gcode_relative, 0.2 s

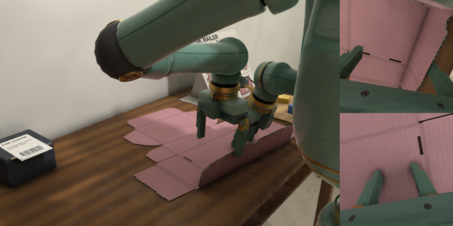R 356 -67 17, 35 -1 -94, -2 -100 0, 50. L 327 71 69, 4 0 -100, -100 1 -4, 110. Base. Camera -165 675 463, 69 -62 -38, -67 -74 0

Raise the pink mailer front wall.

T1 G91 G1 X0.0 Y0.0 Z0.0 A0.0 B0.0 C0.0 S50.0
T2 G91 G1 X-8.5 Y0.2 Z-4.4
